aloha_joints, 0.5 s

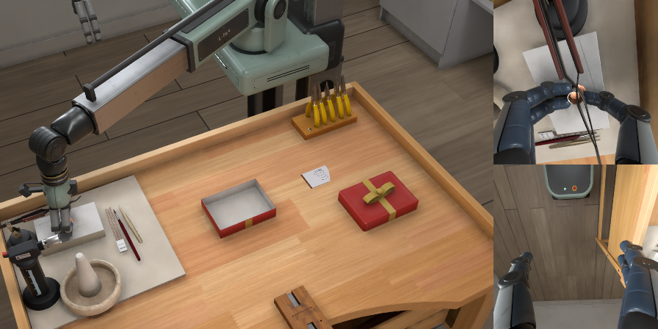R joints -27 115 114 0 -115 -63, 482 48 282, 0 0 -100, 0 100 0, 126, tips 0 -75 146, 12 74 147, -12 74 147. L joints 24 88 273 0 -84 46, 700 462 37, 7 3 -100, -34 -94 -6, 14, tips 0 18 129, 12 -13 131, -12 -14 131. Torso joints 679. Camera 732 1488 1191, -31 -62 -72, -89 45 -1
[0.421, 1.544, 0.273, -0.002, -1.466, 0.798, 0.11, 0.000, 0.018, 0.129, 0.012, -0.013, 0.131, -0.012, -0.014, 0.131, -0.468, 2.010, 0.114, -0.001, -2.010, -1.103, 1.00, 0.000, -0.075, 0.146, 0.012, 0.074, 0.147, -0.012, 0.074, 0.147, 0.679]

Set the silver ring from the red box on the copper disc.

[0.421, 1.549, 0.273, -0.002, -1.470, 0.798, 0.17, 0.000, 0.022, 0.130, 0.012, -0.018, 0.131, -0.012, -0.018, 0.131, -0.468, 2.010, 0.114, -0.001, -2.010, -1.103, 1.00, 0.000, -0.075, 0.146, 0.012, 0.074, 0.147, -0.012, 0.074, 0.147, 0.679]
